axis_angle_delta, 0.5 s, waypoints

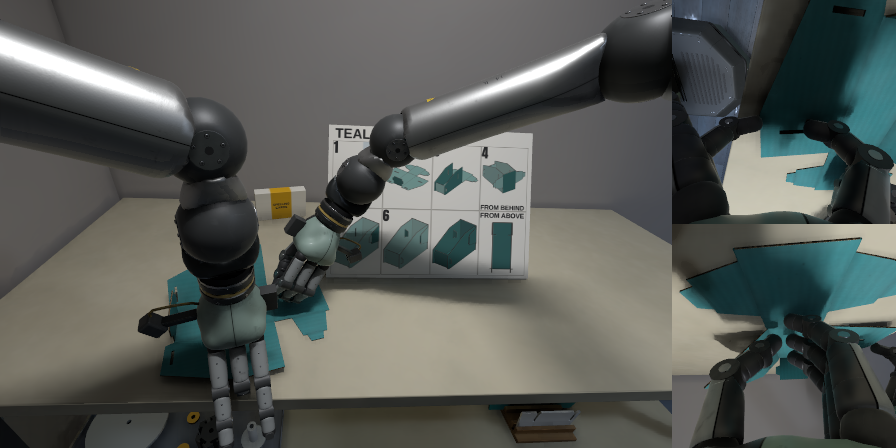R 557 94 32, -2 58 -82, -100 -4 -1, 3, tips 0 -11 145, 23 9 147, 0 10 147, -23 10 147. L 440 167 14, 5 0 -100, 100 3 5, 39, tips 0 28 129, 23 -102 130, 0 -28 132, -23 -103 129. Base. Camera 149 141 409, 81 -28 -52, -30 -95 6

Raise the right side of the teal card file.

right position: -0.1 0.0 -1.0; gripper: 0.3; thumb: 0.0 0.0 0.0; index: 0.0 0.9 0.4; middle: 0.0 0.0 0.0; ring: 0.0 0.0 0.0
left position: 0.4 0.0 1.4; gripper: 2.4; thumb: 0.0 -0.1 -0.1; index: 0.0 -0.2 -0.2; middle: 0.0 0.7 -0.4; ring: 0.0 0.0 0.0
base: 0.0 0.0 0.0
